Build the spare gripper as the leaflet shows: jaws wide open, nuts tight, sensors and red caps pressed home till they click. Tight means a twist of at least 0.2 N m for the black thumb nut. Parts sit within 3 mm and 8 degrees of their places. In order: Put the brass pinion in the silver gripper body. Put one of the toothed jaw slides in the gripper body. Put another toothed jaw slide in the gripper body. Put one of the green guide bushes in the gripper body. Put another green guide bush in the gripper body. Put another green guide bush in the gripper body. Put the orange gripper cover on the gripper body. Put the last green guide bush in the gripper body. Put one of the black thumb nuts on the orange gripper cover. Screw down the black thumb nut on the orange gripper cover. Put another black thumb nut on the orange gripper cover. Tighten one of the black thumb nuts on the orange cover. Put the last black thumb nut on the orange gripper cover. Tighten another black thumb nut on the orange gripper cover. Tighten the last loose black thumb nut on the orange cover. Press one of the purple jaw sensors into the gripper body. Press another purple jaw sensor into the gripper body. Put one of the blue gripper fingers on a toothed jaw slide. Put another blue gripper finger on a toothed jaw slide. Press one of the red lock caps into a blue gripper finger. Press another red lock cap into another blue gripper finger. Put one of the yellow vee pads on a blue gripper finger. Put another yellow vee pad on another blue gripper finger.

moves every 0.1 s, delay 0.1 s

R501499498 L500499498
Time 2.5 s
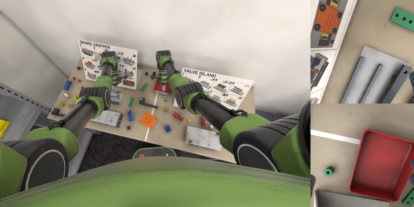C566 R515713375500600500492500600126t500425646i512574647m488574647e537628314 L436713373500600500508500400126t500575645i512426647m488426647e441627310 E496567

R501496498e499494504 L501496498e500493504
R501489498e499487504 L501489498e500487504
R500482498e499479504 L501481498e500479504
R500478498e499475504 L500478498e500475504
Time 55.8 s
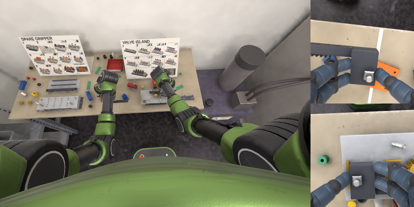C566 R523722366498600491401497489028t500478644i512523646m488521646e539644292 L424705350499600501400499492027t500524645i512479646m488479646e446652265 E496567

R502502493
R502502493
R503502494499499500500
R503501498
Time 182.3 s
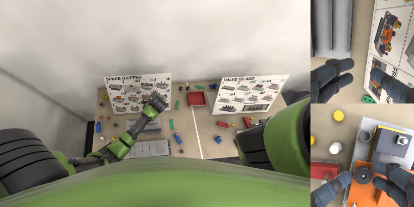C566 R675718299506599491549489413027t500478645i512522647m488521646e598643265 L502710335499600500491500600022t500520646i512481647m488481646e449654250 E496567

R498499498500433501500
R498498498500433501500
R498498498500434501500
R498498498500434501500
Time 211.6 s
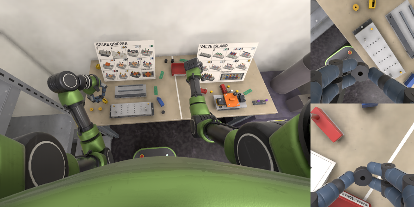C567 R567708384500600500421500439015t500482645i512515646m488514646e555648286 L430661330500600500560500580014t500516645i512485647m488485646e444654249 E496567

hold
hold
hold
hold
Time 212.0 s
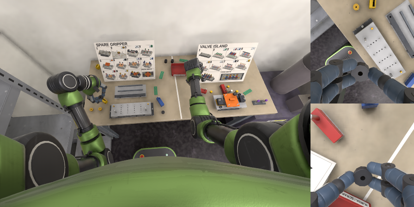C566 R567708384500600500421500439015t500482645i512515646m488514646e556648287 L430661330500600500560500580014t500516645i512485647m488485646e445654250 E496567

R522499494500499500500 L501500501
R544498486499498501500
R561496479499497501500 L501499498
R566495476500496501500
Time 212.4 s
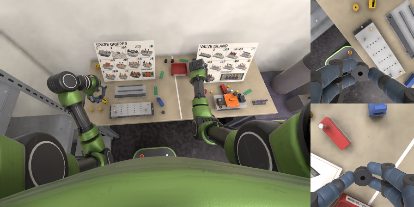C566 R576708381500600499422499438015t500482645i512515646m488514646e557649284 L430661330500600500560500580014t500516645i512485647m488485646e444654249 E496567

R567495476500496500500
R567496476500496500500
R567496477499496500500
R567496478499496500500
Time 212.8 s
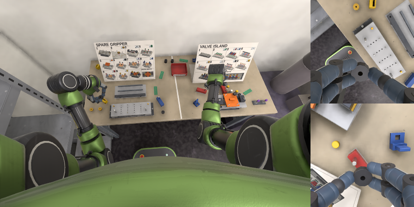C566 R599706374498600499425498434015t500482645i512515646m488514646e563650280 L430661330500600500560500580014t500516645i512485647m488485646e444654250 E496567

R567498477499496500500
R565502478500496500500
R553512481500497500500
R537521486500498500500
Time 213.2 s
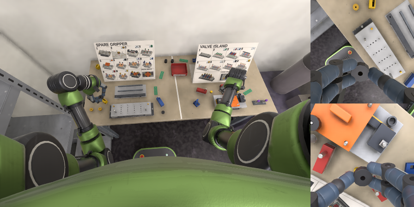C566 R622706366498600498428497430015t500482645i512515646m488514646e569650278 L430661330500600500560500580014t500516645i512485647m488485646e444654249 E496567

R519519491
hold
hold
hold
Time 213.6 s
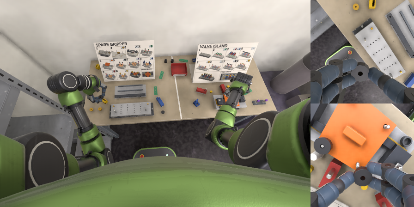C566 R629712364497600497429496430015t500482645i512515646m488514646e572649279 L430661330500600500560500580014t500516645i512485647m488485646e444654249 E496567

R499499499
R500500499
R503504501499499500500
R505509503
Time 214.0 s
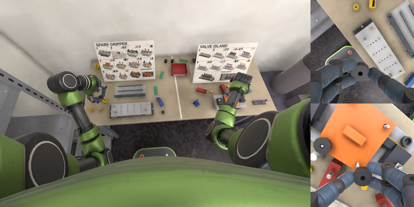C566 R629712364498600497429497430015t500482645i512515646m488514646e573649279 L430661330500600500560500580014t500516645i512485647m488485646e444654249 E496567

R504509503499499499500
R502507501
R500505500
R499505499500500500500
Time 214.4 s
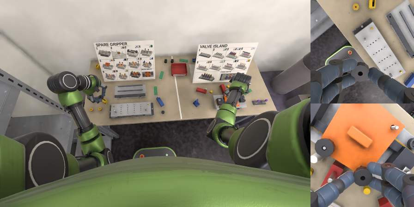C566 R630716364498600496430496429015t500482645i512515646m488514646e574648281 L430661330500600500560500580014t500516645i512485647m488485646e444654249 E496567

R499503499
hold
hold
hold
R500503499
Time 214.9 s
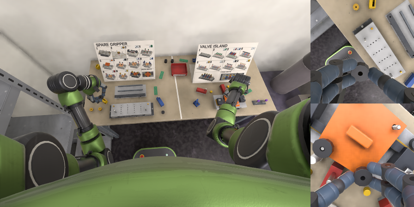C566 R630717365498600496430496429015t500482645i512515646m488514646e574648282 L430661330500600500560500580014t500516645i512485647m488485646e444654249 E496567

R500505499
R500506499
hold
R500501500498503503500
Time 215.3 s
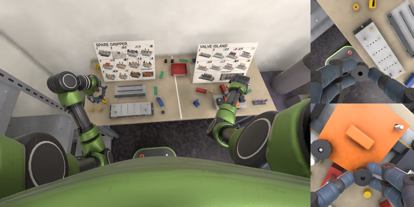C566 R631719365498600496430496429015t500482645i512515646m488514646e574648282 L430661330500600500560500580014t500516645i512485647m488485646e444654249 E496567

R501499500497509506500
R501499500497525506500
R501499499499543503500
R500498499500557501500
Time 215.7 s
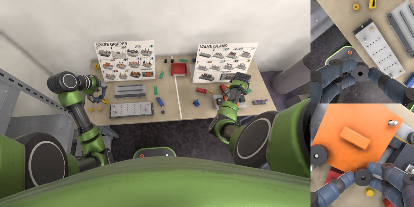C566 R631719365492599494419490443015t500483645i512515647m488514647e576646285 L430661330500600500560500580014t500516645i512485647m488485646e444654249 E496567

R500498498500565500500
R500498498500568500500
R499498498499569499500
R499498498499570499500
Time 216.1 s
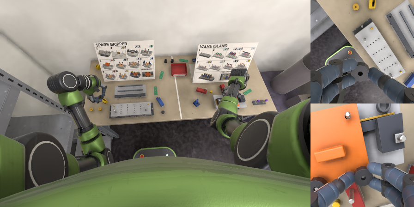C566 R631719364489599502402489515015t500483645i512515647m488514647e578643291 L430661330500600500560500580014t500516645i512485647m488485646e444654249 E496567

R499498498499570500500
R499498498499570500500
R498498499499569500500
R498498499500569500500
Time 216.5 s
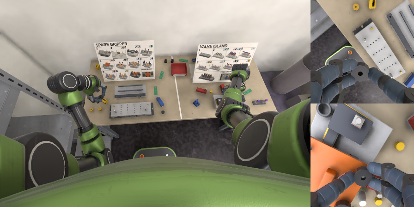C566 R631719364494599509446489583015t500483645i512515647m488514646e583637301 L430661330500600500560500580014t500516645i512485647m488485646e444654249 E496567

R498498499500569501500
R498498500500570501500
R498498500500570501500
R498498500500570501500
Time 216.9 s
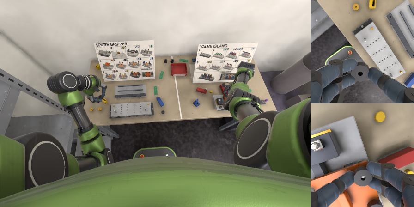C566 R630719364503599510525489596015t500482645i512515646m488514646e590629307 L430661330500600500560500580014t500516645i512485647m488485646e444654249 E496567

R498498500501569501500
R498498501501569501500
R499498501501570501500
R499498501501570501500
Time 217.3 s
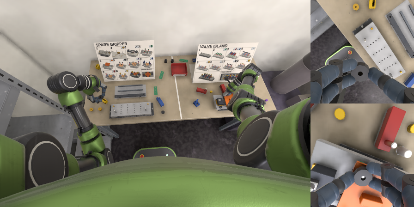C566 R630719364510599504588489546015t500482645i512514646m488514646e593629305 L430661330500600500560500580014t500516645i512485647m488485646e444654249 E496567

R499498501501570500500
R499498501502569500500
R500498501502569500500
R500498501502569500500
